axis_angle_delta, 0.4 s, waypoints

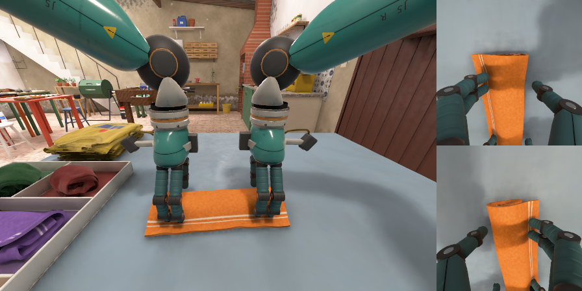R 451 -84 29, -3 0 -100, -100 0 3, 69, tips 0 -46 146, 12 40 146, -12 40 146. L 443 77 29, -2 0 -100, 100 -1 -2, 73, tips 0 48 146, 12 -42 146, -12 -43 147. Base. Head 0 24. Camera 201 0 250, 91 0 -41, 0 -100 0

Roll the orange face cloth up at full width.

right position: -0.1 0.1 -0.8; rotation: -0.93 0.36 -0.01 0.1; gripper: 5.9; thumb: 0.0 0.6 0.0; index: 0.0 -0.4 0.0; middle: 0.0 -0.2 0.0
left position: 0.0 0.0 -0.8; rotation: -0.06 1.00 -0.03 0.5; gripper: 6.2; thumb: 0.0 -0.7 0.0; index: 0.0 0.3 0.0; middle: 0.0 0.4 0.0
base: 0.0 0.0 0.0
